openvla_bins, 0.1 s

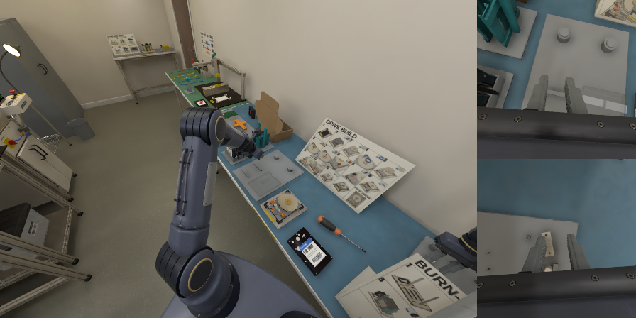R 686 369 553, -20 80 57, -67 -54 52, 30. L 117 -25 877, 49 24 84, 65 54 -53, 24. Camera 736, 0 -70 -71

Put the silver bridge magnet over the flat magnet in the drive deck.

131 133 129 128 126 126 70 128 128 128 128 128 128 55
